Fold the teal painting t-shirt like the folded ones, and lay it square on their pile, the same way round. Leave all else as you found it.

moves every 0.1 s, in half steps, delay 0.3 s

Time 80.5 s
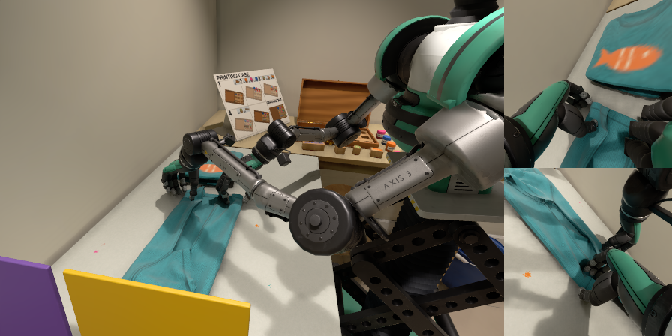C528 R495606405493600498402492483035t515522624i521571626m504572626r487571622l473574609e583573468 L459606410499600500571500429034t514478624i521429625m504428625r488429621l473427609e532564331

R499506501t503529491i500484496m500491498 Lt502480494i500510498m500506499r500503500l500503500
Rt501514495i500491497r500498500l499498500 Lt503473491i499514496m500508498r500504500l500504500
R501504501t500501500i500496499m500497500r500497500l499496500 Lt502482494i499509498r500504500l500504500
R501506501t499497502i500497500m500499501r500496500l500496500 Lt500498500i500503500m500503500r500504500l500504500
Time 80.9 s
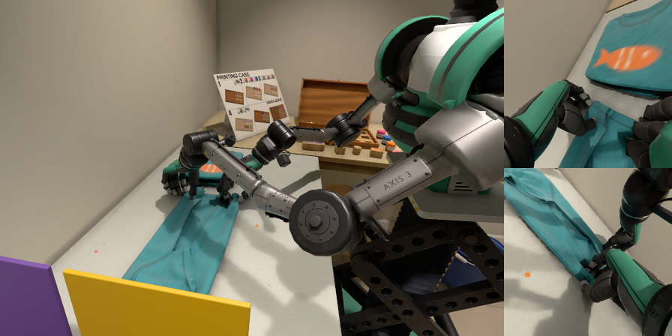C528 R495606405492600498402492483006t517542619i521560623m504566624r487565622l473567609e583573468 L459606410500600500571500429022t515471623i521435624m504432625r488433621l473431609e532564331

Rt499494503i500499501m500500501l500497500 L500504500t500502502i500502501r500505500l500504500
R501508501t499493503i500500501r500497500l500498500 Lt500504502i500501500m500500501l500504500
Rt499494502l500498500 L500506500t499505503i500500501r500504500l500504500
Rt500495502i500501501m500500501r500498500l500498500 L500508500t499506503m500500501
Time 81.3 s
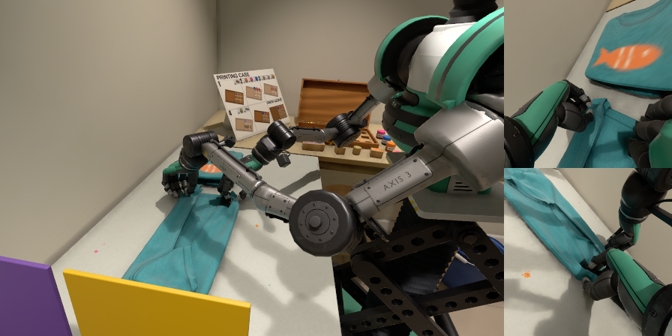C528 R494606405492600498402492483004t516542620i521559624m504563624r487561622l472563609e584574468 L459606410499600500571500429002t516457620i521441624m504439624r488438621l472437609e533564331

Rt500496501i500502501 Lt499507503i500499501
Rt500497501 Lr500502500l500502500
Rr500499500l500499500 Lm500501500
Rt500498501 Lt499507502
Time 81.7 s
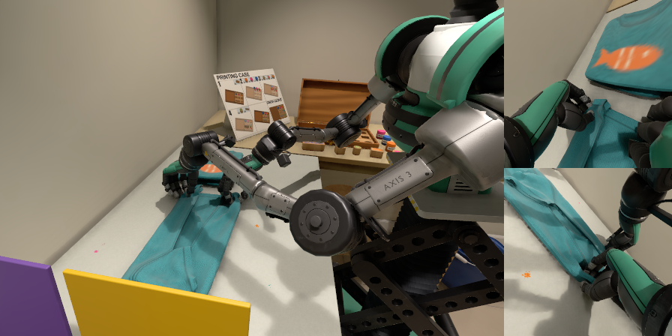C528 R494606405492600498402492483011t515534623i521559624m504563624r487558622l472560609e584573468 L459606411499600500571501429004t516459622i521441625m504438625r488443622l472441609e533564331

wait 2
Rr500501500 Lt499507502
R501508501t500497501i500503501r500503500l500503500 Lt499508502i500498500m500499500r500496500l500496500
Rr500506500l500506500 Lt499510503i500496501m500498501r500493500l500493500
Rt500496501i500503501l500506500 Lr500493500l500492500
Ri500504501 Lt499511503i500497500m500498500r500495500
Rt499495501m500501501 Lt500512503
Ri500505501r500501500 Lt500513503
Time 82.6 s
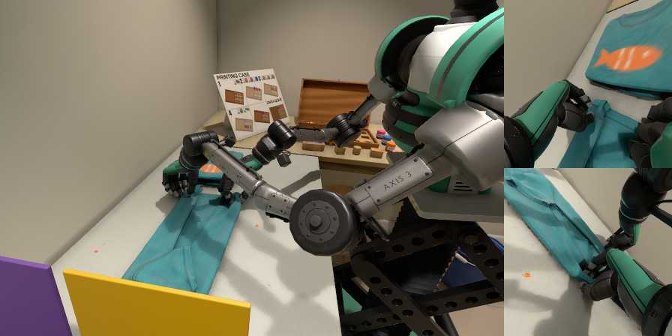C528 R495606405492600498402492483013t515534624i521560625m504563625r487560622l473562609e584574468 L459606411499600501571501429007t515461622i521439625m504438625r488441621l472439609e533564331

Rt499495501 Lt500513503
Rt499495501 Lt500513502
Rt500495501 Lt500513502
Rt500500501i500499500m500498500r500497500l500497500 Lt500504502i500502500m500502500r500503500l500503500
Rt500505499i500497499m500499500r500494500l500494500 Lt500499500i500501500m500501500r500505500l500505500
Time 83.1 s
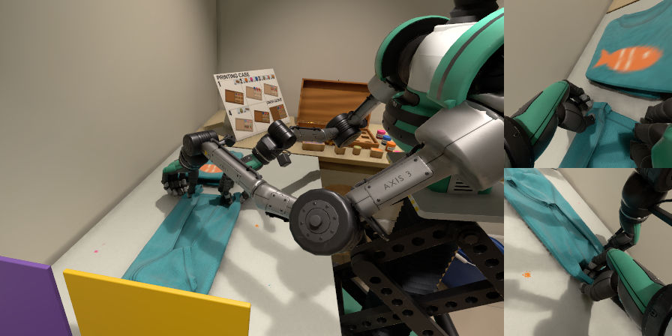C528 R495606405492600498402492483016t515532624i521563625m504563625r487564622l473566609e584573468 L459606411499600501571501429014t515466623i521437625m504437625r488436621l472434609e532564331

R500508500t502518494i500491497m500495498 L500510497t501488497i500506498m500503499r500505500l500505500
Rt503530487i499485495m500492497r500496500l500496500 L500510497t500498500i500503500m500503500r500502500l501502500
Lt501491497i500505499m500503499r500502500l501502500
Rt502518491 L500506500t502481493i500510497m500505498r500502500l500502500
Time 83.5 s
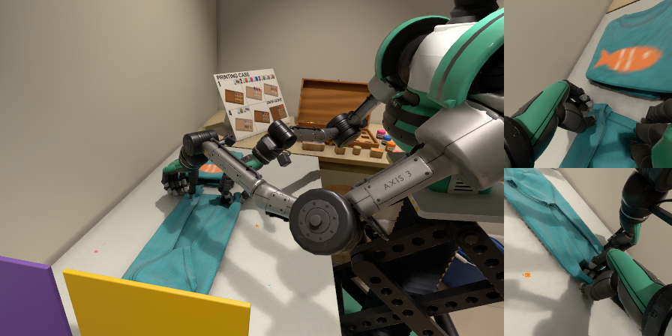C528 R495606405492600498402492483014t515533625i521562625m504563625r487561622l473563609e584573468 L459606411499600500571501429015t515468624i521438625m504438625r488439622l472437609e532564331

R500508503t502516493r500499500l500499500 Lt503475489i500513495m500507497r500503500l500503500
Rt502514494i500491497m500496499r500498500l500499500 Lt502482492i500510496m500505498
Rt502511496i501492498l500499500 Lt501486494i499509497m500504499r500502500l500502500
Rt501508497i501494499m500497500l500499500 Lt501490496i499507498m500502500r500502500l500502500
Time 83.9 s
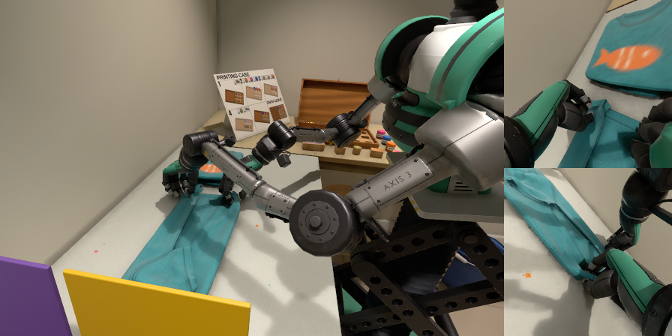C528 R495606404492600498402492483001t515543621i520558624m504559624r487557622l473559609e584574468 L459606410500600500571500429000t516458621i521444624m504442624r488442622l473440609e533564331

Rt501506498i500495499m501498500l500499500 Lt500494498i499506498
R501508501t500504499i500497499r500499500l500499500 Lt500497499i500504499m500501500r500502500l500502500
Rt500501500i500498500m500499501l500499500 Lt500499500i500503499m500500501
Rt500507498i500495499m500498500 Lt500494499i500505499m501501500
Rt502518492i499489496m500495498 L500506500t502483493i499511496m501505498
Rt504529484i499483492m500491496r500499500l500499500 L500508500t503473486i499517493m501508496
Rt504529484 Lt503472485i499518492m500509496r500501500l500501500
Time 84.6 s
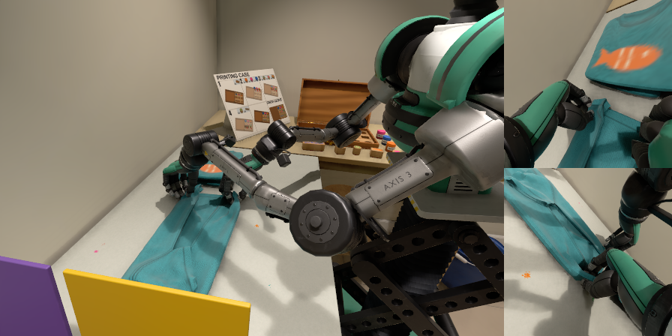C528 R494606405492600498402492483002t516541623i521557625m504558625r487555622l473557609e584574468 L459606410499600500571501429000t516458622i521443625m504443625r488447622l472445609e533564331

hold
Rl500499500 Lt503473485r500501500
Ri498482493r500499500 Li498519492r500501500l500501500
Rt503528485 Lt503473485
Lm501508497
Rt503529484m501492497 Lt503472485r500501500
Ri498481492r500499500l500499500
Lm500508496l500501500
Li497520492r500501500
Rt502529484i494483492
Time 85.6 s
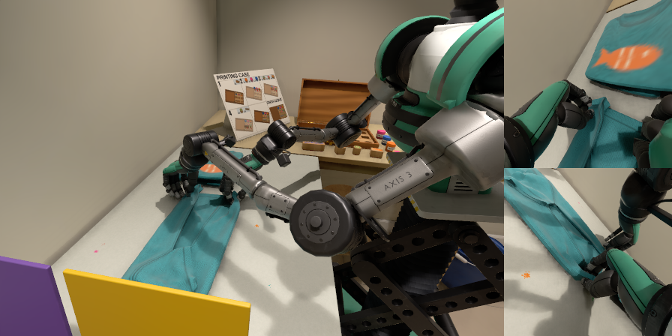C528 R494606405492600498402492483000t517543622i522557625m504556624r487553622l473555609e584574468 L459606410499600500571501429000t517456622i523443625m504446624r488448622l472446609e533564331

Rm501492497 Lt502472485m501507497l500501500
Lt504478487r500501500
hold
Ri494482492r500499500 L500506500l501501500
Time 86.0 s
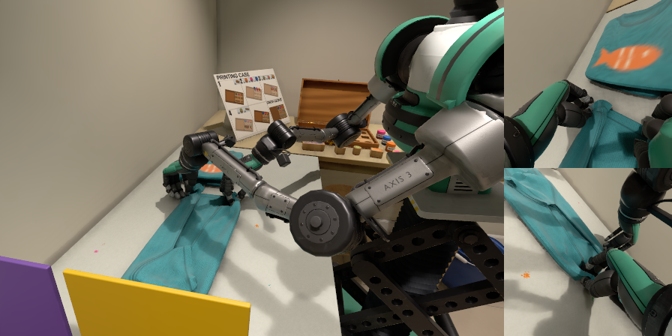C528 R494606405492600498402492483000t517544622i527556625m504556624r487552622l473554609e584574468 L459606410499600500571501429000t515450620i527445625m504450622r488450622l472447609e533564331

hold
hold
Rm500493497
hold
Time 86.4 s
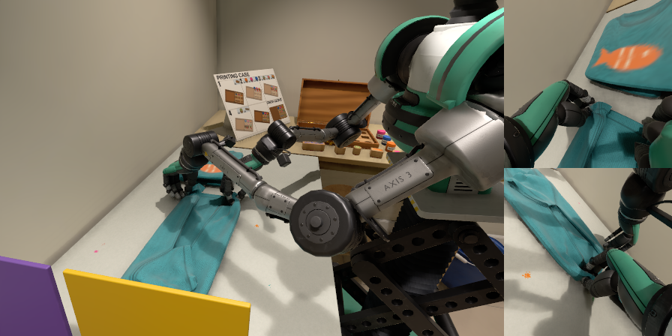C528 R495606404492600498402492483000t516544622i523557625m505555624r487552622l473554609e584574468 L459606410499600500571501429000t515448620i528447625m504449623r488450622l472448609e533564331

hold
R500504503 L500502500499500499500
R501500504 L501496501
R501492504l499499500 L500488503
R501484501501500499500 L499480501
R503478500 L499476501
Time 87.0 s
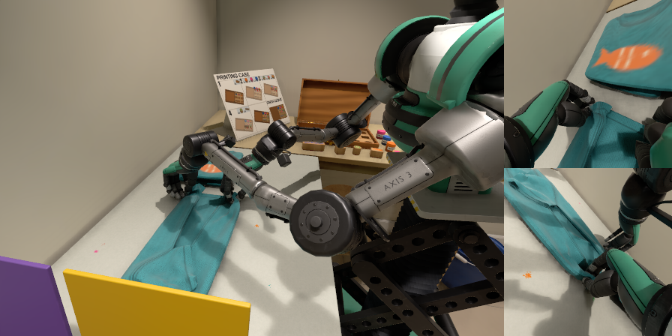C528 R495606404492600498402492483000t515544622i517558625m504555624r487551622l473554609e584574468 L459606410500600500571501429000t515448620i528447625m504449623r488451622l473449609e533564331

R503476500500500497500 L499476501
R501476501 L500476503
R499478501 L500478503500500497500
R499480501 L500482503
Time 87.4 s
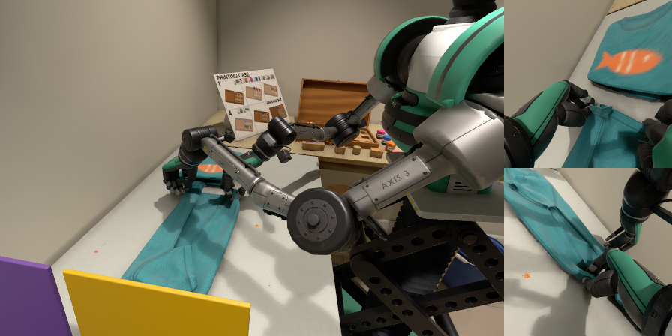C528 R495603405493600499402493483000t515544622i517558625m504555624r487551622l472553609e583573468 L459603411500600500571500429000t515448619i528447625m504449623r488451622l473449609e532563331

R501484501 L500486503
R503490500 L500490503
R500496500 L500494500
hold
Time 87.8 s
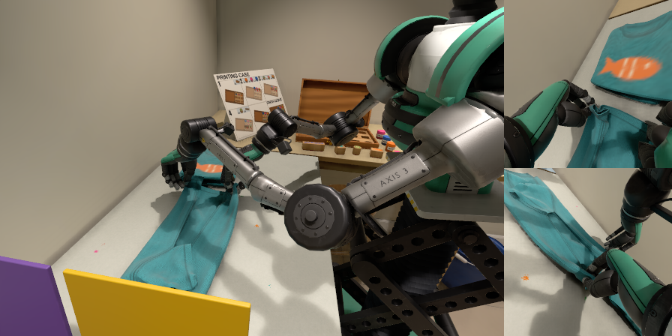C528 R495598405494600499402494483000t515544622i517558625m504555624r487551622l472553609e581572468 L459598411501600500571499429000t515448619i528447625m504449623r488451622l473449609e531562331

hold
hold
hold
hold
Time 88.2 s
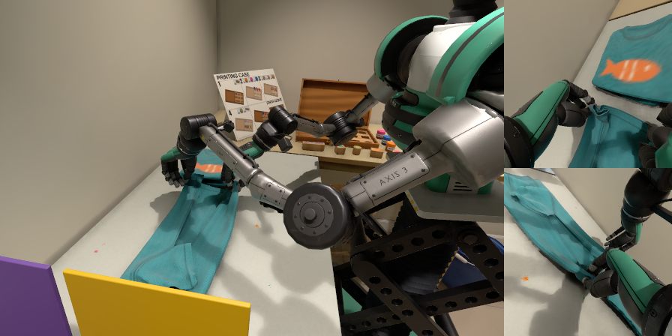C528 R495597405494600499402494483000t515544622i517558625m504555624r487551622l472553609e581572468 L459597411501600500571499429000t515448619i528447625m504449623r488451622l473449609e530561332

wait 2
R500492500501498499500 L501492501500502500500
R501484501 L503484503
R500476503500496500500 L503476503e488488493
R500470503499494499500 L501472504499502501500e482480487
R500466503500494497500 L500468503e485482490
R501466504501494499500 L503464503501502501500
